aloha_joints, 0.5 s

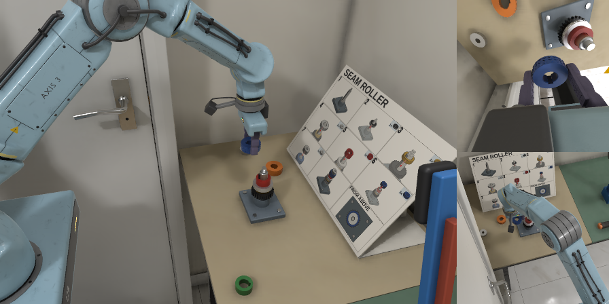R joints -23 45 -3 82 -14 62 4, 615 212 156, 0 0 -100, -2 -100 0, 48. Torso joints 542. Base. Camera 384 -504 668, 20 78 -60, 97 -24 0
[-0.398, 0.785, -0.055, 1.437, -0.246, 1.081, 0.062, 0.67, 0.542, 0.000, 0.000, 0.000]

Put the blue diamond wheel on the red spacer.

[-0.344, 0.774, -0.051, 1.455, -0.248, 1.072, 0.007, 0.53, 0.542, 0.000, 0.000, 0.000]
